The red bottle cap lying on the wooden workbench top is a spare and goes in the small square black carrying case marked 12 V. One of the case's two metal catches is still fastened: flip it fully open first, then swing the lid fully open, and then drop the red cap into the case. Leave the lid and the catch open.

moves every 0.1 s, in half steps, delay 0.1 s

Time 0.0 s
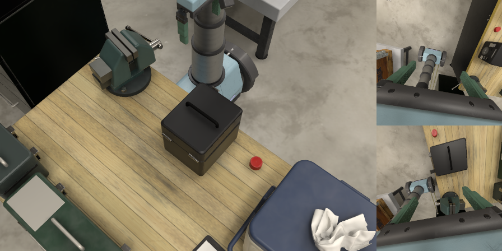C562 R506677419500600500435500424110e441636453 L576667493500600500435500424110e613625557

hold
R500504500 L500504500
R500514500e500514500 L500514500e500514500
R500526500e500528500 L500526500e500528500
R500538500e500538500 L500538500e500538500
R500548500e499544498 L500546500e502542499
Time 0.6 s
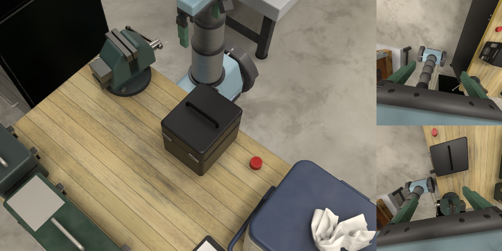C562 R506682419500600500435500424110e441639453 L576672493500600500435500424110e613628557

R500550500e499546498 L500550500e503544500
R500544500e500542500 L500544500e500542500
R500542500e500542500 L500542500e500542500
R500540500e500542500 L500542500e500542500
R500540500e500542500 L500542500e500542500
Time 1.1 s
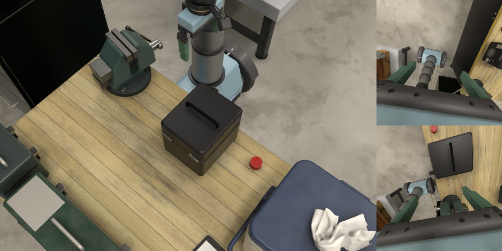C562 R506695419500600500435500424110e441651453 L576685493500600500435500424110e614640556

R500540500e500540500 L500540500e500540500
R500540500e500538500 L500538500e500538500
R500538500e500538500 L500536500e500538500
R500538500e500540500 L500538500e500540500
R500540500e500540500 L500540500e500540500
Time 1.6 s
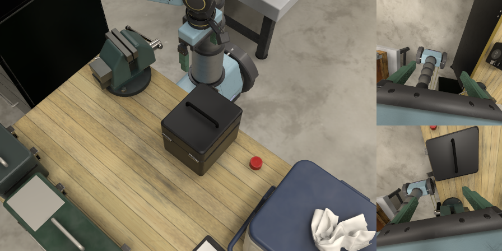C562 R506707419500600500435500424110e441665453 L576697493500600500435500424110e614653556

R500540500e500540500 L500540500e500540500
R500536500e501536502 L500536500e498538501
R500526500e503532503 L500526500e496534501
R500512500 L500514500
hold
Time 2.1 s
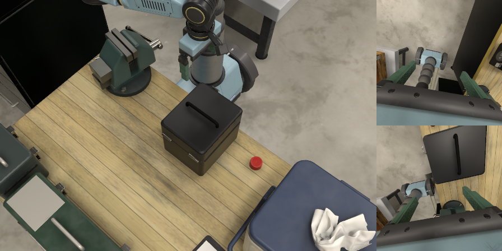C562 R506715419500600500435500424110e441673453 L576705493500600500435500424110e613661557

L500500500
hold
hold
R500502500
R504502502500506500500
R511502504497512500494
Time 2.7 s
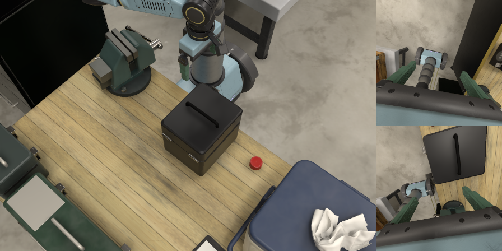C562 R507715419500600500435500424110e441673453 L576705493500600500435500424110e613662557

R518500503497516500500
R524500503496522498493
R528504502494526500500
R528506502494528500495
R528504502494530500500
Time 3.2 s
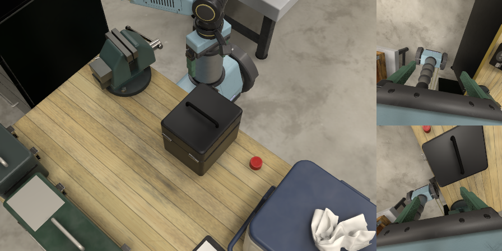C562 R512715419500600496421497439094e445668453 L576705493500600500435500424110e613662557

R527504503494530500495
R525504502494530500500
R526506499495530497494
R526508496495530497500
R526508496494530500495
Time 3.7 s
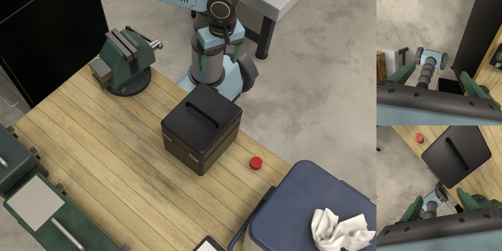C562 R520717420499600491407495465083e451661454 L576705493500600500435500424110e613662557

R526508496494530500500
R526508496494530500495
R522512494494530500500
R517514493493530498495
R519514491493530498500
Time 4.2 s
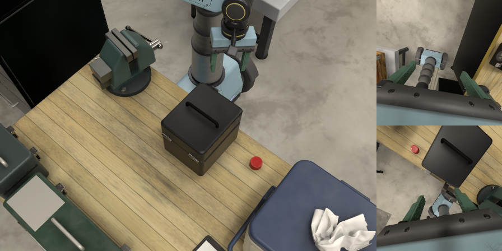C562 R526720418495599486400494493068e460655454 L576705493500600500435500424110e613662557

R519512491496528498495
R519512488496528498500
R518516487494530500495e530498495
R518518490494530500500
R516518488494530500495e525506489
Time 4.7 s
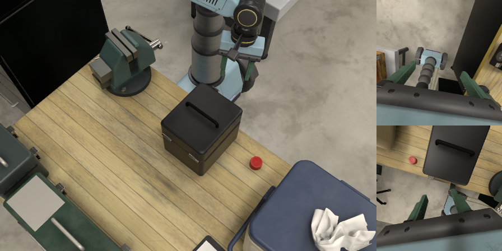C562 R532724415491598483403495525058e470653453 L576705493500600500435500424110e613662557

R515518490493530498500e520514483
R514522488493530498495e520518483
R511532485494530500500
R510540484494528500496e525516483
R510544484494526500500
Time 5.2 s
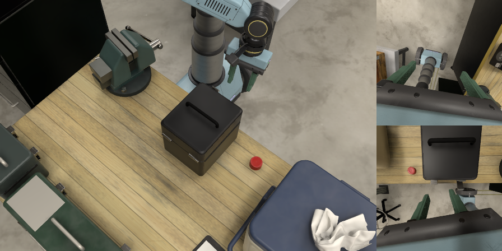C562 R536732411486597480414498552044e477656448 L577705493500600500435500424110e613662557

R507544483496524498500e521524482
R504536486496520498500
R502526490497514500500
R502512496
R502504499500500500503
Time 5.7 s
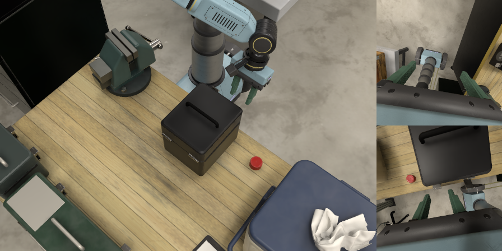C562 R537740408483597480424500565044e481660446 L576705493500600500435500424110e613662557

hold
R500500500500500500495
hold
hold
hold
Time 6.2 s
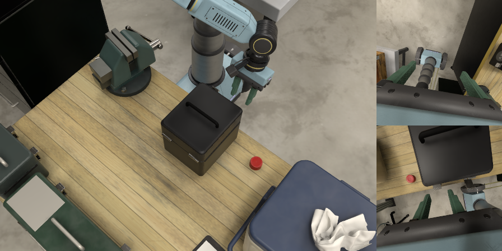C562 R537740408483597480424500565042e482660445 L576705493500600500435500424110e613662557

R499502498
R500506497502500499500
R500510497
R499510496502500499503
R497510497502500499500
R497510497502500499497
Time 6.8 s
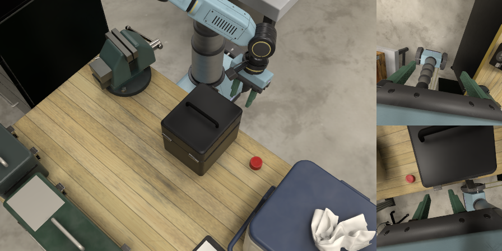C562 R537742407484597481424500565045e482661445 L576705493500600500435500424110e613662557

R499510498502500499494
R500510497502500496500
R500510497
R499510498502500499500
R499510498
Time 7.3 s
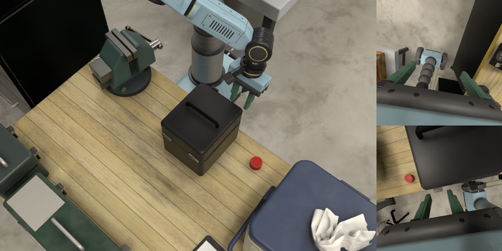C562 R536745407486597483424501565039e481663444 L576705493500600500435500424110e613662557

R500510497502500499500
R500512497503500497500
R500512497
R500510497502500499500
R500510497502500499500
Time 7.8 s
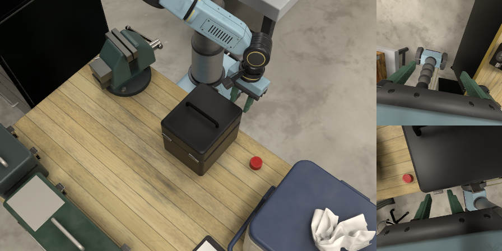C562 R536748406487598484424500565039e481665443 L576705493500600500435500424110e613662557

R499512498502500499500
R499512498502500499503
R500510497502500499500
R500510497502500499496
R499506498502500499500
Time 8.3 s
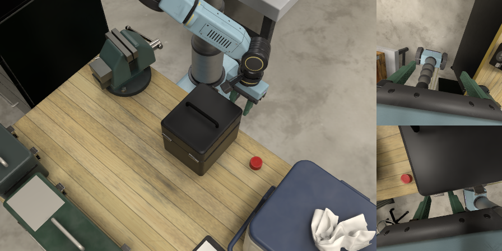C562 R536751405489598486424500565042e481666442 L576705493500600500435500424110e613662557

hold
R500500500
hold
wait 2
R500502500500500500497
R502504499
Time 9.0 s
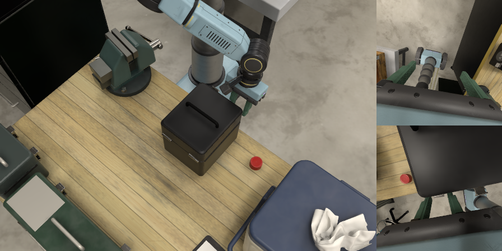C562 R536752405489598487424500565036e480667442 L576705493500600500435500424110e613662557

R502504499500500500497
hold
R500500500500500500497
hold
R500500500500500500497
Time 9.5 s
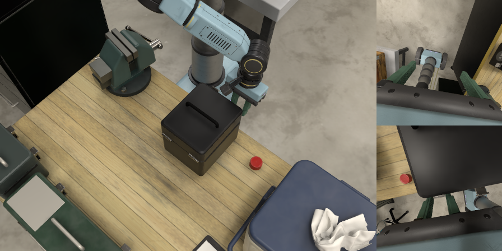C562 R536752405489598487424500565030e481667441 L576705493500600500435500424110e613662557

hold
R500500500500500500497
hold
R502500499500500500497
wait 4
R503500500494500502500
